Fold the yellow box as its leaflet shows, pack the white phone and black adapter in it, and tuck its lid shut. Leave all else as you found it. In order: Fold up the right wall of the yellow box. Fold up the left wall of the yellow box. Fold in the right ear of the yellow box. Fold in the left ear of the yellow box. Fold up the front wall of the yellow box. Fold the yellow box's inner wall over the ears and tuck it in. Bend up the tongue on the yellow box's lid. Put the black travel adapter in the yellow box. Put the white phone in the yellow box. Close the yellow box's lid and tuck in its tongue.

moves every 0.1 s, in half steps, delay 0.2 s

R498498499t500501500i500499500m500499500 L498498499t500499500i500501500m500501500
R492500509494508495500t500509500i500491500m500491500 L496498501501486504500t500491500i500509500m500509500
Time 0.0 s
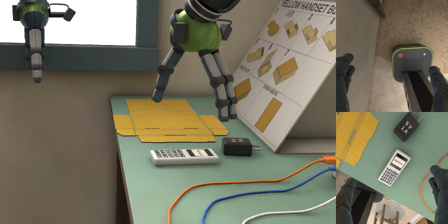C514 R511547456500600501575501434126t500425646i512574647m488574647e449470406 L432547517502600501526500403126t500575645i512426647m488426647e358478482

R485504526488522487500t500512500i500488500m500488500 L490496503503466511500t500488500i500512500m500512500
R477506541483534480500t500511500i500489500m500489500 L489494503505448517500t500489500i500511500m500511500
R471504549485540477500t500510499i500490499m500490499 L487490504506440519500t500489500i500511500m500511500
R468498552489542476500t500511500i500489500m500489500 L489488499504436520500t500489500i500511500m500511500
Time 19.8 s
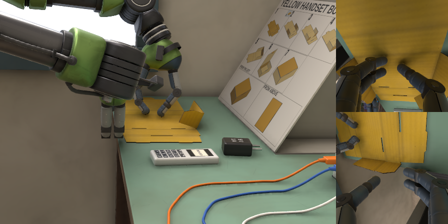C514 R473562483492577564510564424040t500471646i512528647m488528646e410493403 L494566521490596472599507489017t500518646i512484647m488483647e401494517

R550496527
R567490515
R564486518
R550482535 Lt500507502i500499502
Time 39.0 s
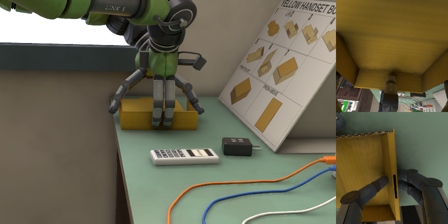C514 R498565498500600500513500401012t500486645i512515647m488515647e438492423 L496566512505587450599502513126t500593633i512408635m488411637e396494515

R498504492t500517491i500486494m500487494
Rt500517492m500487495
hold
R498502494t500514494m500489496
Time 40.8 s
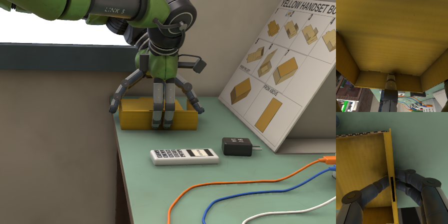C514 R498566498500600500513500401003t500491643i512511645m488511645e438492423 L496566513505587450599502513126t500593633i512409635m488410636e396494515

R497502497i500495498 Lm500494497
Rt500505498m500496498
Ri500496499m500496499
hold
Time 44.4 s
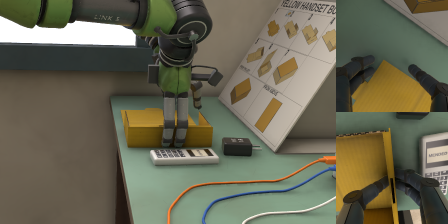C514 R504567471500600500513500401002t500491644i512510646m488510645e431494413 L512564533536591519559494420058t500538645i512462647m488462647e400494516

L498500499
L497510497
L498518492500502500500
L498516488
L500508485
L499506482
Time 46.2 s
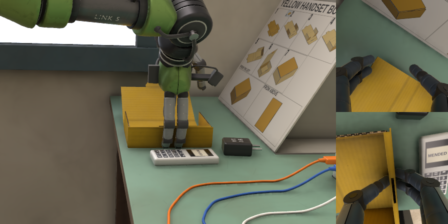C514 R504567471500600500513500401004t500491644i512512647m488512646e431494413 L513549525537591520558494419063t500540646i512462647m488457647e397494517

Rt500503499i500495498 L488500543
Rm500496499 L473538577m500498501
Rm500497499 L462564583m500493501
L451580571
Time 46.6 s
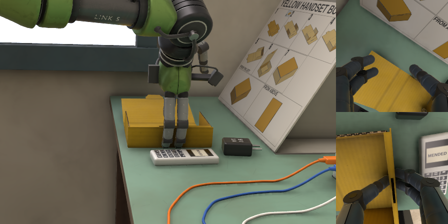C514 R504567471500600500513500401004t500491644i512511647m488511646e431494413 L513542522536591519558494419057t500540646i512462647m488470645e397494517

L447582558
L450576536502498501500m500497500
L461562516505498503500
L474540504505498503500
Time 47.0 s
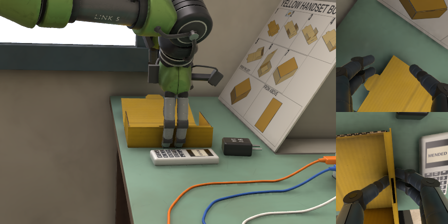C514 R504567471500600500513500401004t500491644i512512646m488512646e431494413 L506555535536591519558493419060t500540646i512462647m488464646e393493514

hold
hold
hold
hold
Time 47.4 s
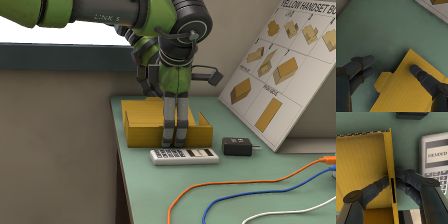C514 R504567471500600500513500401004t500491644i512511646m488512646e431494413 L501563537535591521559496420061t500540646i512462647m488462646e391493513

L501508496499500498500
L501518491498502499500
L502518487500500500500
L502508487505498503500
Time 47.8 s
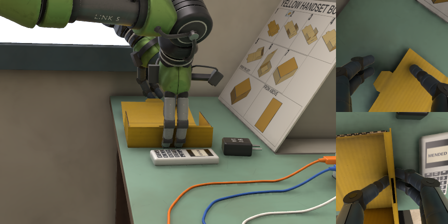C514 R504567471500600500513500401004t500491644i512512646m488512646e431494413 L501564537535591521559496420061t500540646i512462647m488462646e391493513

L504500486511494507500
L504498486514492512500t500499500
L506496486517490514500
L505498484519490513500m500502500
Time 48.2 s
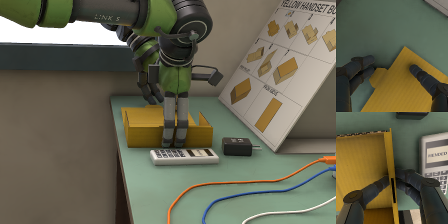C514 R504567471500600500513500401004t500491644i512512646m488512646e431494413 L501566535532591525561500421061t500540646i512462647m488461646e392493514

L507496481516492512500
L506496479514492510500
L506496477514492510500t500501500
L505498475514492510500
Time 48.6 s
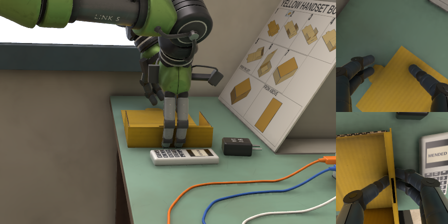C514 R504567471500600500513500401004t500491644i512512647m488512646e431494413 L503565532523590536564513425059t500538646i512462647m488462646e394494516

L503500476
L502502479t500503500
L499504482499502498500
L497504484494504495500t500504500
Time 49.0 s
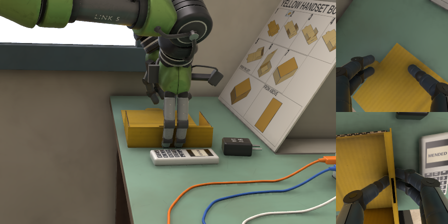C514 R504567471500600500513500401004t500491644i512512647m488512646e431494413 L504565528517589543567522429058t500537645i512462647m488462646e398494518

L495506485492506494500t500505500
L496506487489506493500
L495500485487506491500
L496490487487508491500t500504501
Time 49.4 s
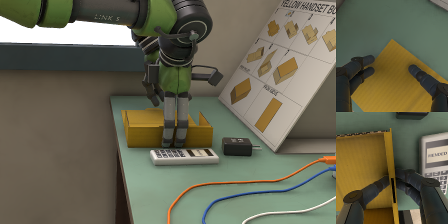C514 R504567471500600500513500401004t500491644i512512647m488512646e431494413 L504565526520589540566517427059t500538645i512462647m488462646e397494518

L495476497487508491500t500503501
L499466511487508491500t500501501
L522466523486506490500t500498500
L547474530486506488500t500497500
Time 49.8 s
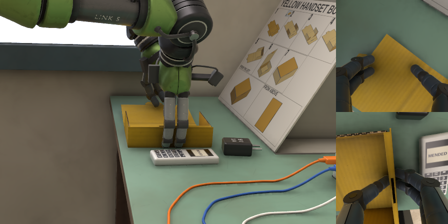C514 R504567471500600500513500401004t500491644i512512646m488512646e431494413 L503563524527591532563508423063t500542646i512462647m488462646e393494518

L553490543486504488500
L543508552486504488500
L520526538486504488500
L507534515486504490500
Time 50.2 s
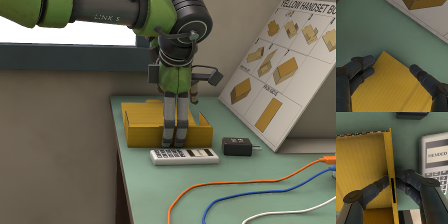C514 R504567471500600500513500401004t500491644i512512646m488512646e431494413 L511560530534591522561497421061t500540646i512462647m488462646e396494516

L498526501491502492500
hold
hold
hold
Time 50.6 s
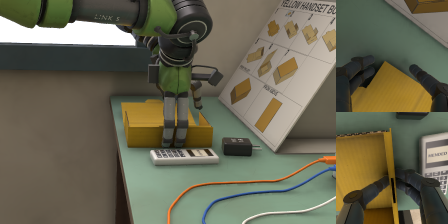C514 R504567471500600500513500401004t500491644i512512646m488512646e431494413 L513564533540591515559488420061t500539646i512462647m488462646e400494516

L488498516506502505500
L476496530511502507500
L459496529509502508500
L445498519
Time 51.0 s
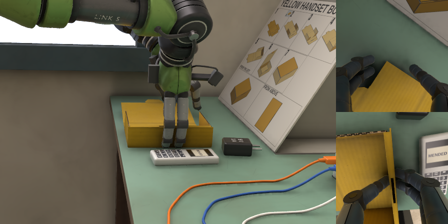C514 R504567471500600500513500401004t500491644i512512646m488512646e431494413 L511565534539591516558490419061t500539646i512462647m488462646e399494516

L446504502
L457508490
L475508480
L491504478502498501500
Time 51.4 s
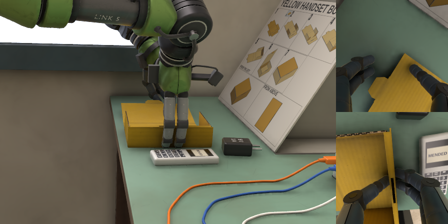C514 R504567471500600500513500401004t500491644i512512646m488512646e431494413 L503565537536591518558493419061t500539646i512462647m488462646e394494514

hold
Rt500502499m500496498 L500500492502500499500
hold
hold
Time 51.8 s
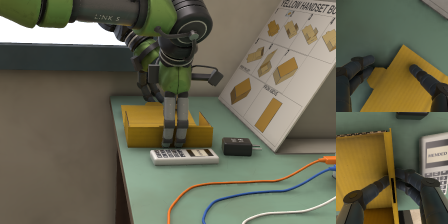C514 R504567471500600500513500401004t500491644i512512646m488512646e431494413 L501566534536591520559495419061t500539646i512462647m488460647e391493513

Rt500504498i500494498m500494498 Lm500503500
Rt500506498i500493498m500493498 L499500498501500502500t500500499
L501500496506496505500m500504500
Ri500493497 L502500493511494509500
L503500489514492512500m500505500
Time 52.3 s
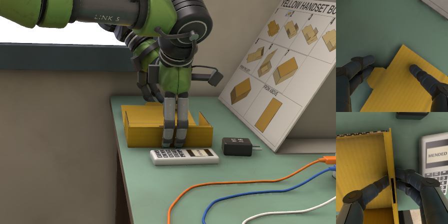C514 R504567471500600500513500401004t500491644i512511646m488511646e431494413 L501566534536591520558495419061t500539645i512462647m488460647e391493513

L504498486516490512500m500506500
L507498483516490512500
L507496481519488513500t500501501m500506500
L508496479519488515500
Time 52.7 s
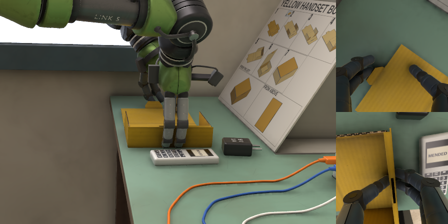C514 R504567471500600500513500401004t500491644i512511646m488511646e431494413 L502566533528591530562506422060t500539645i512462647m488461647e392493515

L508494477519490513500
L506498477513492509500
L504500478m500502499
L501502481500500500500t500504501m500501499
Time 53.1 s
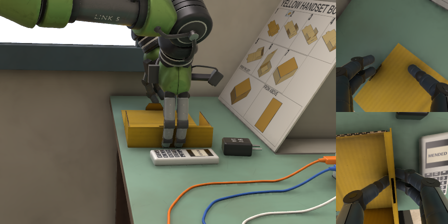C514 R504567471500600500513500401004t500491644i512511646m488511646e431494413 L503565529519589541566520427057t500537645i512462647m488464647e396494517

L497504484495504497500
L496508487492506494500t500505501
L494508487489506493500m500499500
L495502485487508491500t500505500
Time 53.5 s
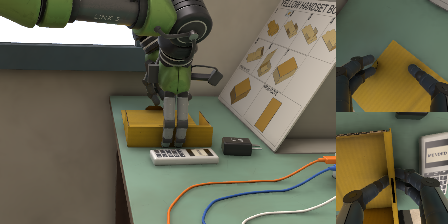C514 R504567471500600500513500401004t500491644i512511646m488511646e431494413 L504565526519589541566519428057t500538646i512462647m488464646e397494518

L495492485487508491500m500499500
L494478495487508491500
L497466511487506491500t500499500
L522466523486506490500m500499501
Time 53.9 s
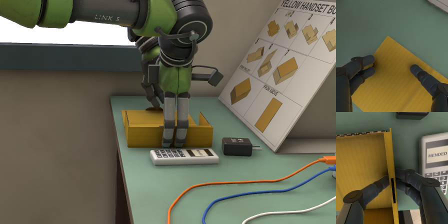C514 R504567471500600500513500401004t500491644i512511646m488511646e431494413 L504565524525591534564511424062t500541646i512462647m488463646e394494518

L547474530486506490500t500497500
L553490543486506488500m500499500
L543506552486504488500
L520524540486504488500
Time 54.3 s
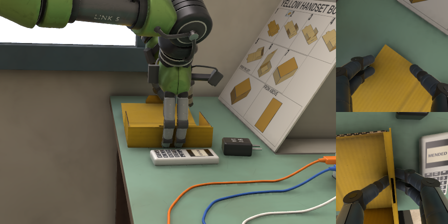C514 R504567471500600500513500401003t500491644i512511646m488511646e431494413 L508559527532591525561500421061t500540646i512462647m488462647e394494516

L505532517486504490500
L498526501491502492500
hold
hold
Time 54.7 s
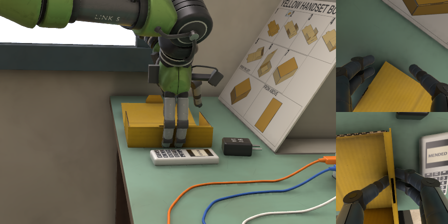C514 R504567471500600500513500401003t500491644i512511646m488511646e431494413 L512564533539591516559489420060t500539646i512462647m488462646e399494516

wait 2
R498502501t500502499i500497499m500497499
R499500502t500499500i500499500m500499500
R499498502t500498500i500502500m500502500
R499490502t500497500i500503500m500503500
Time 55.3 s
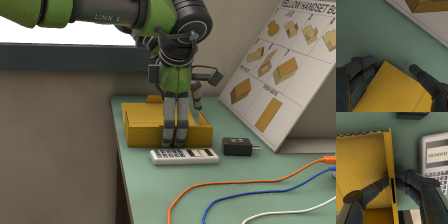C514 R504567471500600500513500401004t500491644i512512646m488511646e431494413 L512565533540591515559488420060t500539646i512462647m488462646e399494516

R499464502501502496500t500496500i500504500m500504500
R500436500498504488500t500492501i500508500m500508500
R506422498496508474500t500483501i500516500m500516500
R517422495495510462500t500477501i500522500m500522500
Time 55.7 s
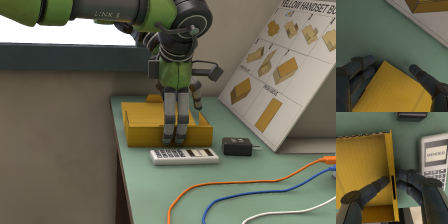C514 R504564471501600500513500401011t500487644i512515646m488515646e431494413 L513565533540591515559488420060t500539646i512462647m488462646e399494516

R538436493492512454500t500481500
R557450489491514450500t500488500
R572464489493514450500 L500500500
R576474487493512450500
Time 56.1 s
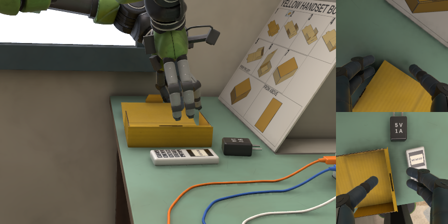C514 R509551470524597495506494400053t500465645i512535647m488535647e424494410 L512565533540591515559488420060t500539646i512462647m488462646e399494516

R568482490494510458500
R554488492494508466500
R532492496498506480500
hold
